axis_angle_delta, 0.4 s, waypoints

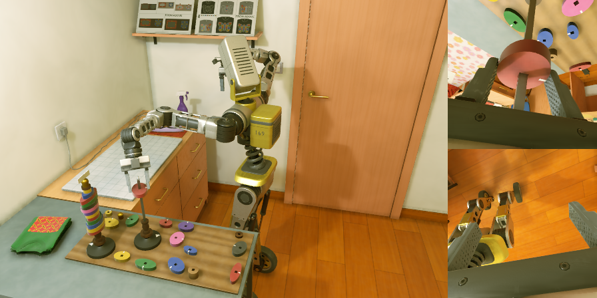R 273 -298 1256, 0 0 -100, 0 -100 0, 110. L 246 611 1121, -34 38 -86, -74 -68 0, 59. Base. Camera -535 1504 1894, 37 -80 -47, -91 -41 -2

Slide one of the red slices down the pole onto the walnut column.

right position: 0.0 0.0 0.0
left position: 0.1 0.1 -8.4; rotation: 0.69 0.73 0.01 5.3; gripper: 5.7
base: 0.0 0.0 0.0
